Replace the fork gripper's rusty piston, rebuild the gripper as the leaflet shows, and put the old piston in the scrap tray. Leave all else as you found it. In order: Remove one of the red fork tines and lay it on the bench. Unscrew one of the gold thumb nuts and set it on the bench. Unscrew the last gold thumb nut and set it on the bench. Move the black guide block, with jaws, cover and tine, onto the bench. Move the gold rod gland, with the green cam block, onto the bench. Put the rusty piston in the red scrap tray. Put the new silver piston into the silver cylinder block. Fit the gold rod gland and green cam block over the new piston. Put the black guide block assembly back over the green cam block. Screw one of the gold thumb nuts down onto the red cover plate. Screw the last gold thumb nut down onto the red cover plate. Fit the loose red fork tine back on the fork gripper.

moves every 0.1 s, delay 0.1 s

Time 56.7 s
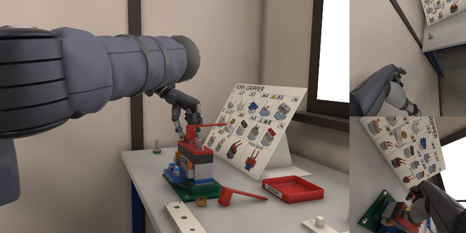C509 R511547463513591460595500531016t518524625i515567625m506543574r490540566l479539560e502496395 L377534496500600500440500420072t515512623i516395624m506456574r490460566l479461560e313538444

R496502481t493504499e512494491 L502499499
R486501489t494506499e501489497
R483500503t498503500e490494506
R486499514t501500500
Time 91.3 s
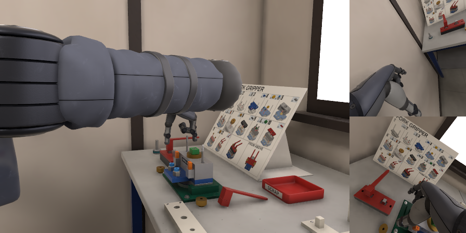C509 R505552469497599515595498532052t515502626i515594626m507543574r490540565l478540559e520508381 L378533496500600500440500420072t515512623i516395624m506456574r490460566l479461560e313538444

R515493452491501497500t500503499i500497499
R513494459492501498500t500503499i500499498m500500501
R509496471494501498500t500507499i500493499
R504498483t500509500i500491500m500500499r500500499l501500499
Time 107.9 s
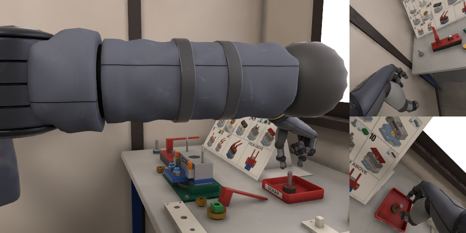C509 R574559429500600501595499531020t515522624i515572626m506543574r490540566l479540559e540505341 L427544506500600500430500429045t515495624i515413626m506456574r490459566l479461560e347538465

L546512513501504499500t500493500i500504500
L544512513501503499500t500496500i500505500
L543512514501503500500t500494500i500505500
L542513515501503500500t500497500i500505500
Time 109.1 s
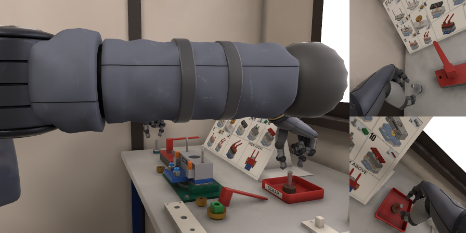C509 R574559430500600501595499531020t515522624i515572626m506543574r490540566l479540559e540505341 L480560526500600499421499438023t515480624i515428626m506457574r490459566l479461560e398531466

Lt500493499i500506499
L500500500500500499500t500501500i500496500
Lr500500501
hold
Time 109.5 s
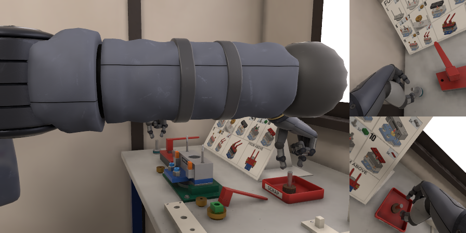C509 R574559429500600501595499531020t515522624i515572626m506543574r490540566l479540559e540505341 L482561527500600500421500439017t515476624i515431625m506457574r490459566l478461559e401529465

hold
hold
L500506500
L500513500t500497500i500503500
L500516500t500496500i500504500
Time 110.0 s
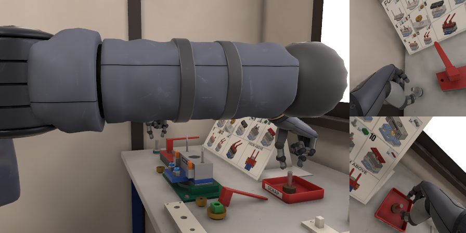C509 R574559429500600501595499531020t515522624i515572626m506543574r490540566l479540559e540505341 L482561527500600500421500439020t515478624i515429625m506457574r490459566l478461559e401529465

L500515501
L499509500t500496500i500504500
Li500504500
Lt500497500i500504500
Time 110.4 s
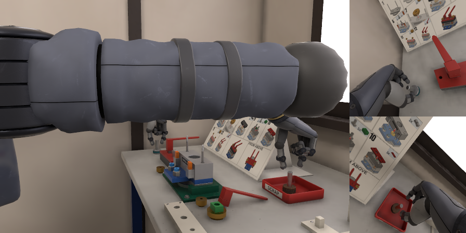C509 R574559430500600501595499531020t515522624i515572626m506543574r490540566l479540559e540505341 L482568527500600500421500439014t515474624i516432625m506457574r490459566l478461559e401532464

L500500500t500497500i500505500
Lt500497500i500505500
Lt500497500i500505500
Lt499497500i500505500
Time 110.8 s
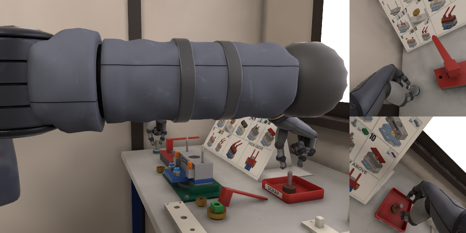C509 R574559429500600501595499531020t515522624i515572626m506543574r490540566l479540559e540505341 L482568527500600500421500439008t516470624i516438626m506457574r490459566l478461559e401532464

Lt499497500i500505500
Lt500497500i501505500
Lt500496500i500503500
L500498500i501505498r500500499
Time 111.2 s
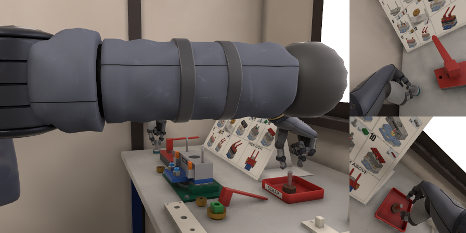C509 R574559429500600501595499531020t515522624i515572626m506543574r490540566l479540559e540505341 L482568527500600500421500439003t515467624i516443626m506457574r490459566l478461559e401532464

L500493500t501491497i502511496m500500498r500500497l501500498
L500485499t502485494i503517493m500500497
L503476490500501500500t502483494m500500497r500500497l501499497
L507471480500503500500t502483494i503517493m500500497r500500497
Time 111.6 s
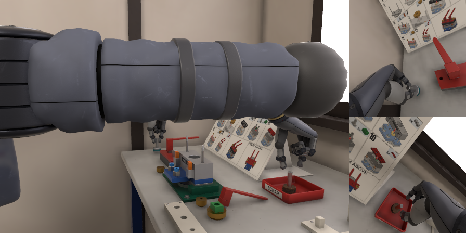C509 R574559430500600501595500531020t515522624i515572626m506543574r490540566l479540559e540505341 L482565527500600500421500439001t515466624i517445625m506456572r490459564l479461558e401531465

L510469472500504500500m500500497r500500497l501500498
L512469468500504500500m500500497r500500497l500500498
L513470465500504500500m500500497r500500497l500500498
L513471464500504500500e505494500
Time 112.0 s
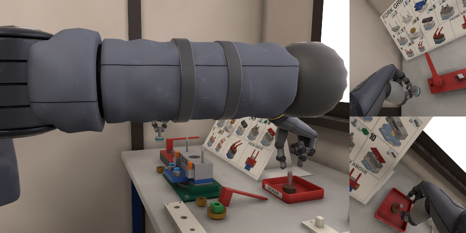C509 R574559429500600501595500531020t515522624i515572626m506543574r490540566l479540559e540505341 L486552516500600500418500443000t514466624i519445625m506456569r490460561l479460555e401530465

L514476461500505500500t505484495m500500497r500499497l500499498e506495499
L515482458499505500500e508499496
L516487457499505500500t506484495m500500497l500499498e511501494
L516488457499506501500m500499498r499499498e513498494
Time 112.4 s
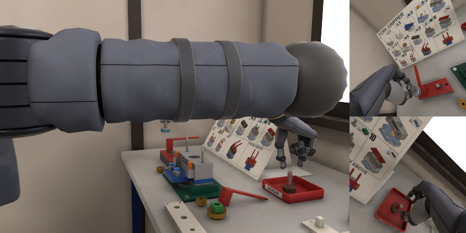C509 R574559429500600501595499531020t515522624i515572626m506543574r490540566l479540559e540505341 L492542501501600501415501448000t513465624i519445625m506456566r490459558l479460553e404529464

L516487457500506501500t506486496i500514495m500499498l500499499
L516487456500505500500t505488496i499512495
L516487456499505500500t505493498i498507497m500499499r500498499
L516488456499505500500r500499500
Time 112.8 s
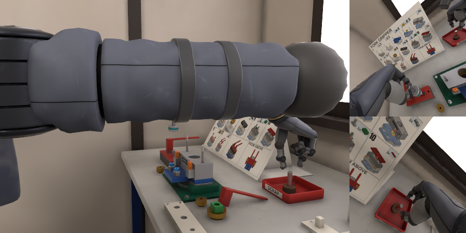C509 R574559429500600501595500531020t515522624i515572626m506543574r490540566l479540559e540505341 L500536480500600501410500456001t515466624i517444626m506455563r490458556l478458551e410528461

L516490456500505500500t502491498
L516493456500506500500
L516501457500506500500
L515511459499505500500t499492497i501509497
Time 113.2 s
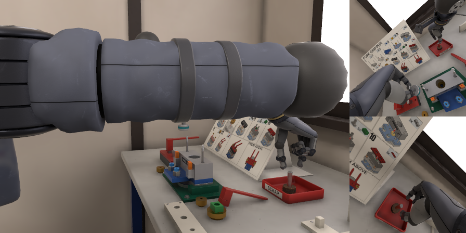C509 R574559429500600501595499531020t515522624i515572626m506543574r490540566l479540559e540505341 L506532463500600500407500462002t518466624i516444625m506455562r490457556l478458551e417527456

L512523466499504500500e503506495
L509530475500503500500e497508499
L504527487t499491497
L501519495t500490497i502510497
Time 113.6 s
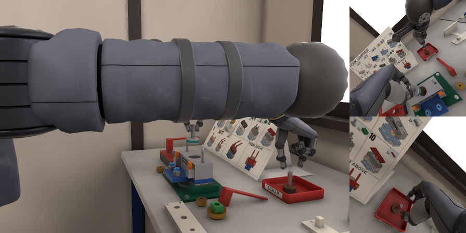C509 R574559429500600501595499531020t515522624i515572626m506543574r490540566l479540559e540505341 L513541445500600500405500469002t517466624i516444625m506455562r490457556l478458551e420530453

L500509499
Lt500490497
Li501511496
Lt499493498i500508497
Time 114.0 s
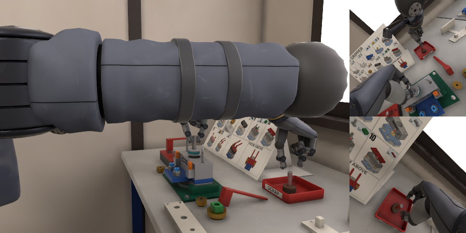C509 R574559429500600501595499531020t515522624i515572626m506543574r490540566l479540559e540505341 L513546444500600500405500469002t517466624i517444626m506455562r490457556l478458551e420533452

Li501508497m500500501
hold
hold
hold
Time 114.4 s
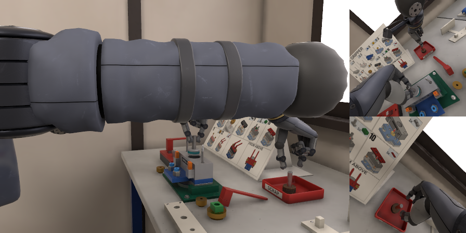C509 R574559429500600501595499531020t515522624i515572626m506543574r490540566l479540559e540505341 L513546444500600500405500470002t516466624i516444626m506455563r490457556l478458551e420533452

L500502500501500498500
L500504501501500496500
L500507501
L499509500
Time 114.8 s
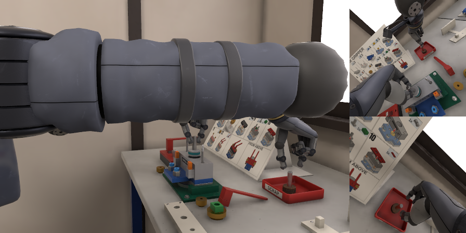C509 R574559429500600501595500531020t515522624i515572626m506543574r490540566l479540559e540505341 L514547444503600501405503469002t516466624i516444626m506455563r490457556l478458551e418535452

L500512500
L500514500
L500515500
L499513500
